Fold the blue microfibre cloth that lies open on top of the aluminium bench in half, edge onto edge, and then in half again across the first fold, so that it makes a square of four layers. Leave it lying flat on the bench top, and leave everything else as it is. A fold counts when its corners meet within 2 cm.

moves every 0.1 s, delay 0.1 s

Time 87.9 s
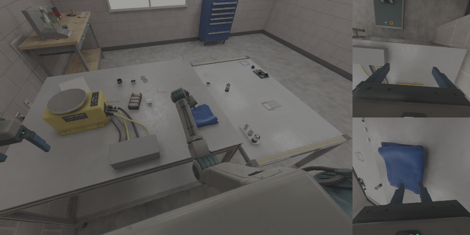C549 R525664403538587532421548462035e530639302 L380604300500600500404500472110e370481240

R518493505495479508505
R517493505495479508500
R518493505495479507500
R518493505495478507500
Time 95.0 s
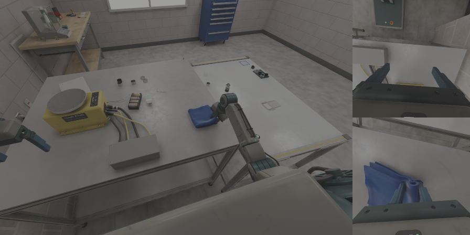C549 R560677396488597519555522420035e586639298 L380604301500600500404500472110e369482240

R503500497502500502500
hold
R501500498
hold
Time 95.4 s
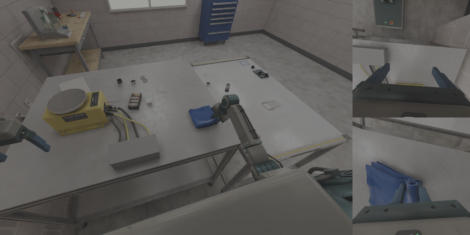C549 R560677395485597521555526420032e588639296 L380604301500600500404500472110e369482240

hold
R500501500499500499508
R499501501497500498514
R498501503496500498500
R497501503496500498516
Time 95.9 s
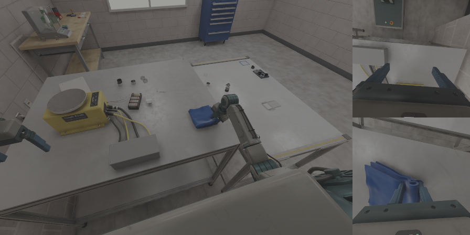C549 R560677396487597520555524420045e587639297 L380604301500600500404500472110e369482241

R498501503497500498500
R498502503497500498504
R498501503498500498500
R498501503498500499500
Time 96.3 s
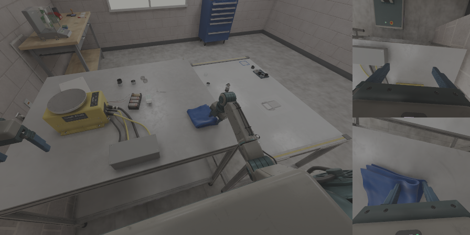C549 R559677397489598516556519419056e584639300 L380604301500600500404500472110e369482241

hold
R500499501
R500490500
R501480500500501500500
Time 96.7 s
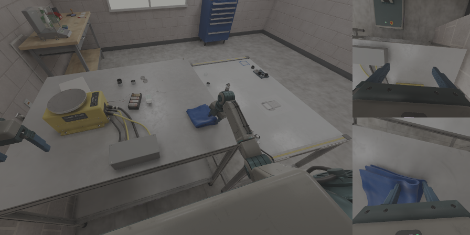C549 R559677397490599514556517419056e582639302 L380604301500600500404500472110e369482240

R500473502500502500497
R500474505498504499500
R499482511496509498500
R499490517493514498500
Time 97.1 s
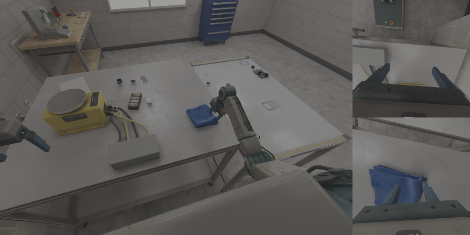C549 R559669398491599513553516417053e582637304 L380604300500600500404499472110e369482240

R499497522491518497500
R499499524490520497495
R498500525490520497500
R498499524491520496500
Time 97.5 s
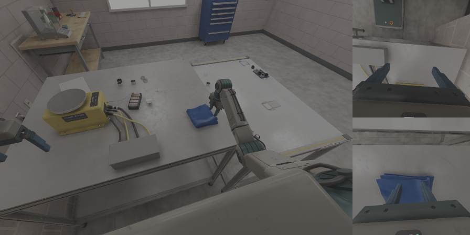C549 R558668405495600505538507408048e575632314 L380604300500600500404499472110e369481240

R498499523491520496500
R497498522491519497497
R498498518493516497500
R498498513495512498500
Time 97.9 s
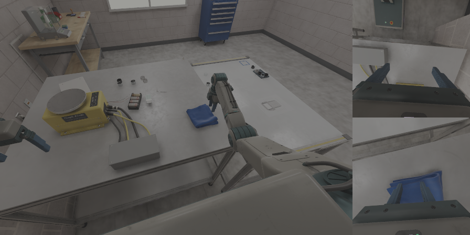C549 R557669414500600493512493401045e567622327 L380604300500600500404499472110e369482240

R500499507
hold
R501498500
hold
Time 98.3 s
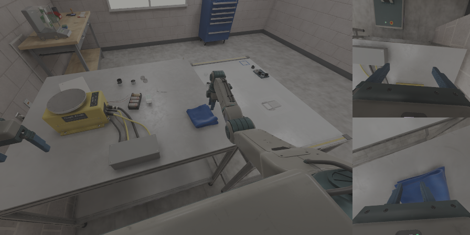C549 R557669417500599489504489401045e564616332 L380604300500600500404500472110e369482239

R500498499500500500500
hold
hold
hold
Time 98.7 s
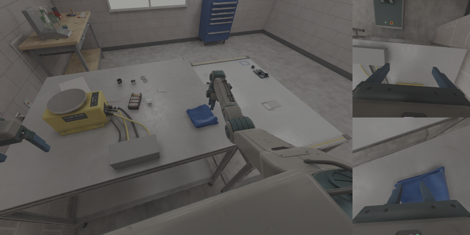C549 R557669417500599489504489401045e563616332 L380604300500600500404500472110e369482240

R500507499499504500500
R499515499498508500500
R499519498498509500500
R499517498499507500500
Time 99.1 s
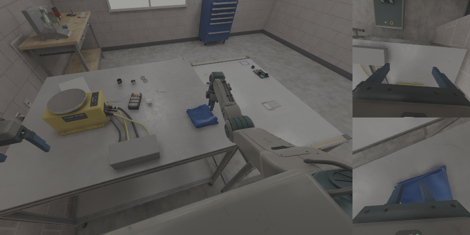C549 R557671417500599488500488401045e563615333 L380604300500600500404500472110e369482240

R500515499
R500512499500501500504
R501508497501499500500
R501503496501497500509
